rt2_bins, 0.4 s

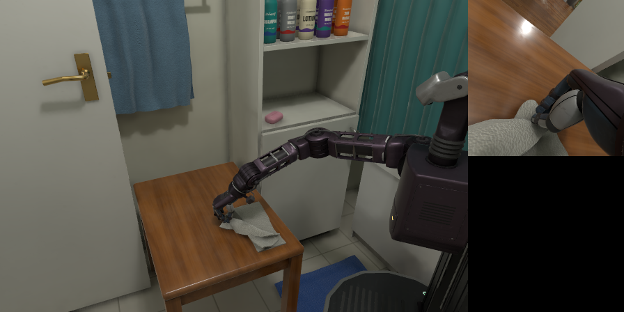R 636 4 525, -1 -1 -100, 90 44 -1, 3, tips 15 23 105, 16 36 103, 3 41 107, -11 39 103, -23 40 92. Camera 239 829 1299, 34 -80 -49, -92 -38 -2

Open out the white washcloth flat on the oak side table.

0 111 86 151 139 110 155 255 128 129 128 128 128 128 128 128 128 128 128 128 128 128 128
